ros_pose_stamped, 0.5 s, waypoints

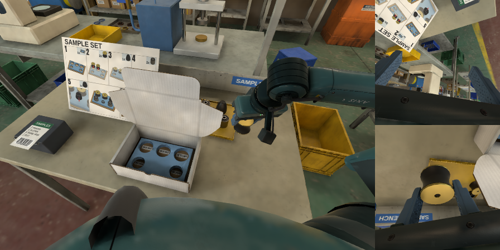R 381 -282 183, 39 -7 -92, 18 98 0, 49. L 562 263 456, 60 18 -78, -27 96 1, 110. Base. Head -17 49. Camera 104 -23 549, 63 -20 -75, -30 -96 0
right_pose: {position: {x: 0.3808, y: -0.2820, z: 0.1825}, orientation: {x: 0.090, y: 0.975, z: -0.018, w: 0.201}}
right_gripper: {position: 0.0487}
left_pose: {position: {x: 0.5622, y: 0.2634, z: 0.4564}, orientation: {x: -0.130, y: 0.934, z: 0.049, w: 0.330}}
left_gripper: {position: 0.1100}
base: {forward: 0.0000, left: 0.0000, turn_left: 0.000}
head: {pan: -0.301, tilt: 0.849}

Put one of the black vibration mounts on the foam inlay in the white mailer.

right_pose: {position: {x: 0.3698, y: -0.1744, z: 0.1605}, orientation: {x: 0.200, y: 0.959, z: -0.040, w: 0.197}}
right_gripper: {position: 0.0390}
left_pose: {position: {x: 0.5623, y: 0.2635, z: 0.4563}, orientation: {x: -0.130, y: 0.934, z: 0.049, w: 0.330}}
base: {forward: 0.0000, left: 0.0003, turn_left: 0.000}
